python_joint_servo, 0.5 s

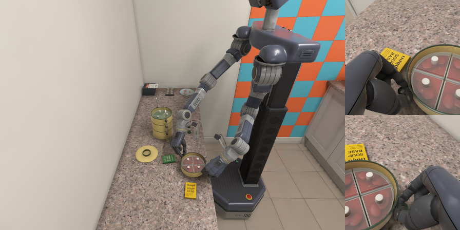R joints -31 53 -57 22 79 -29 -8, 461 281 54, -30 30 -91, 71 71 0, 0, tips 15 36 124, 16 55 126, 6 45 63, -10 43 56, -22 42 51. L joints 86 -16 -21 99 32 -58 -24, 346 392 54, 30 -30 -91, -71 -71 0, 0, tips 17 -37 124, 17 -56 125, 6 -45 62, -10 -43 56, -22 -42 51. Torso joints 710. Base. Camera 474 1012 872, 4 -81 -58, -100 -3 -3
right.servo_j([-0.550, 0.926, -1.003, 0.390, 1.386, -0.513, -0.134])
right.gripper.move(0.000)
right.move_thumb(0.015, 0.036, 0.124)
right.move_index(0.016, 0.055, 0.126)
right.move_middle(0.006, 0.045, 0.063)
right.move_ring(-0.010, 0.043, 0.056)
right.move_little(-0.022, 0.042, 0.051)
left.servo_j([1.501, -0.282, -0.373, 1.729, 0.563, -1.019, -0.426])
left.gripper.move(0.000)
left.move_thumb(0.017, -0.037, 0.124)
left.move_index(0.017, -0.056, 0.125)
left.move_middle(0.006, -0.045, 0.062)
left.move_ring(-0.010, -0.043, 0.056)
left.move_little(-0.022, -0.042, 0.051)
torso.move(0.710)
base.move(0.000, 0.000, 0.000)

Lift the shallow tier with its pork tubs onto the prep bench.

right.servo_j([-0.558, 0.927, -0.988, 0.367, 1.402, -0.507, -0.164])
right.move_thumb(0.015, 0.051, 0.118)
right.move_index(0.019, 0.039, 0.119)
right.move_middle(0.006, 0.045, 0.062)
right.move_ring(-0.011, 0.043, 0.056)
right.move_little(-0.021, 0.041, 0.051)
left.servo_j([1.500, -0.275, -0.373, 1.716, 0.569, -1.006, -0.431])
left.move_thumb(0.017, -0.052, 0.118)
left.move_index(0.019, -0.041, 0.119)
left.move_middle(0.006, -0.045, 0.063)
left.move_ring(-0.011, -0.043, 0.055)
